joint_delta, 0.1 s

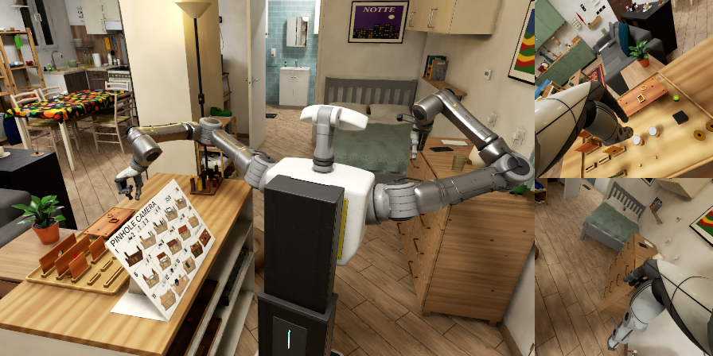R joints 75 71 -30 111 -102 102 -129, 546 -237 327, 0 0 -100, 100 0 0, 104, tips 9 -10 133, 25 112 135, 7 113 135, -11 113 131. L joints 77 76 98 109 -71 -82 -63, -79 710 191, 2 -4 -100, 29 -96 4, 2, tips 16 -37 134, 17 -64 135, 7 -47 80, -11 -43 71. Torso joints 697. Base. Camera -877 -262 808, 81 40 -42, 44 -90 0

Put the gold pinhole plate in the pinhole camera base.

R500500499500499500500500 L489590522456496496446501t500500500i500500501m500500500r500499500 B500500500
